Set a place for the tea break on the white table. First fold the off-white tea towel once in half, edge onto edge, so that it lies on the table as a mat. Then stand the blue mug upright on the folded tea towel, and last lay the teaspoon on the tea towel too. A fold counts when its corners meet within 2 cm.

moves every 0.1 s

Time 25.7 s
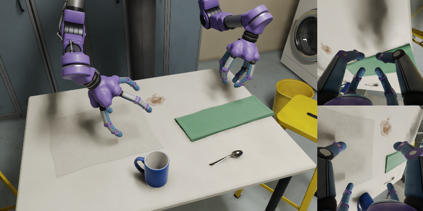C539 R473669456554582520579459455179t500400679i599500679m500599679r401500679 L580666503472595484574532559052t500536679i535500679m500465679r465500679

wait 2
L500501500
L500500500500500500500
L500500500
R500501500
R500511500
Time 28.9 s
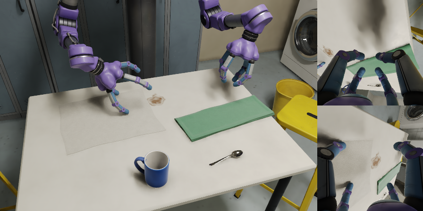C539 R475676498563573526574452454181t500399679i599500679m500599679r401499679 L580666505471594484577533555052t500536679i535500679m500465679r465500679

R526501512503500492500t500498499r499500500
R525501510502500492500
R523502509502500493500t500501500
R518502507502500494500
R510502504
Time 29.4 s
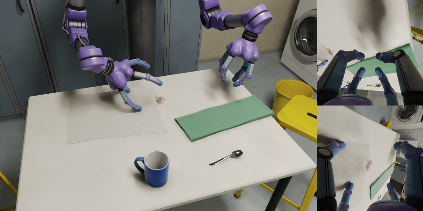C539 R486675503569566529570448452181t500398678i599500679m500599679r401501679 L580666505472595484577533555052t500536679i535500679m500465679r465500679

Rt500501501r498499500
Rr498499499
Rt500501501
Rt500501500
Rr498498499
R497497498499501500500
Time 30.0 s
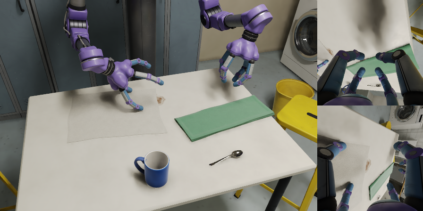C539 R487675503570565529570447452179t500400679i599500679m500599679r401501679 L580666505472594484577533555052t500536679i535500679m500465679r465500679

R490492495498502503500
R480493489497503508500
R470500484496503513500r500501501
R465504480496504516500r501501501
R464505480495504516500
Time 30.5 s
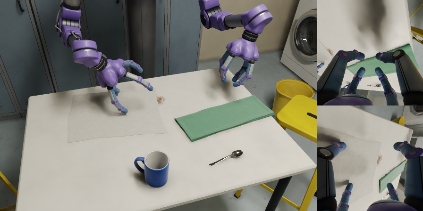C539 R473674496556580521577459450179t500400679i599500679m500599679r400500679 L580666504471594484577533555052t500536679i535500679m500465679r465500679

R464506480495504516500
R464506480495504517500
R464505480495504517500
R465505480495504517500
R465506480495505517500
